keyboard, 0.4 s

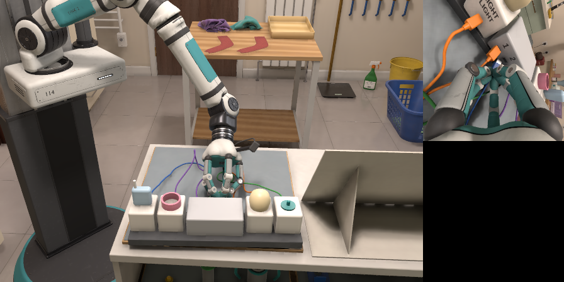R 21 661 797, -4 58 -81, -100 -6 1, 7, tips 0 -12 144, 8 -3 143, 6 9 144, -6 10 144, -10 -5 144. Base. Camera 1560, 0 53 85, 100 0 0

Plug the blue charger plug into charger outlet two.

> d1 r4 w1 x7
